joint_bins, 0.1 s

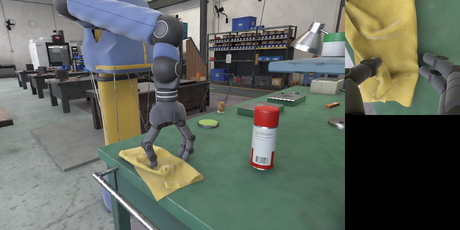R joints 87 34 -110 55 -70 10 36, 963 -436 873, 1 0 -100, 23 97 0, 81, tips 0 -54 176, 15 51 178, -15 47 178. Torso joints 796. Camera 1411 -822 1175, -72 64 -28, 67 74 -3

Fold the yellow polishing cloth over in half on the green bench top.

128 128 128 128 128 128 128 118 128 135 128 128 124 128 128 123 128 128
